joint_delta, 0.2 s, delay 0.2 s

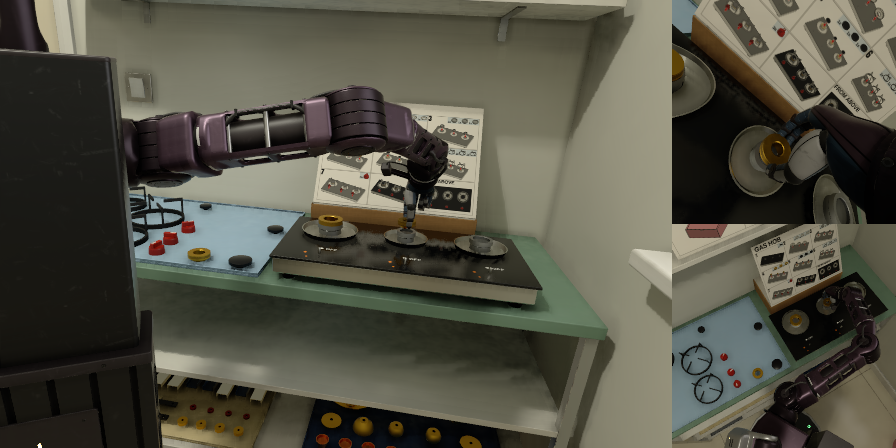R joints 64 127 -91 77 133 -41 -35, 141 -684 111, 1 2 -100, 86 -51 0, 34, tips 13 15 104, 20 64 105, 5 61 105, -8 36 47, -18 35 43. Torso joints 625. Base. Camera -664 -162 417, 87 -37 -33, -37 -93 6

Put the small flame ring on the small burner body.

R500499496500498505501485t501515497i499492498m500494498r500500500l501499501 B500500500
